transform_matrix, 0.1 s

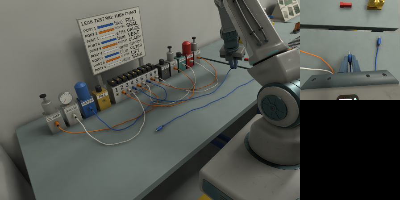R 436 -442 911, 5 -42 -90, -99 -11 0, 12. Base. Camera -41 506 1353, 68 -51 -52, -65 -75 -12
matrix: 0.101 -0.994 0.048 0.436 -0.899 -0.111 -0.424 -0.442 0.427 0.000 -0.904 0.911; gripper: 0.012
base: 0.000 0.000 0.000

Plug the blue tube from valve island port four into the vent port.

matrix: 0.238 -0.965 0.113 0.464 -0.872 -0.263 -0.412 -0.406 0.427 -0.001 -0.904 0.930; gripper: 0.000
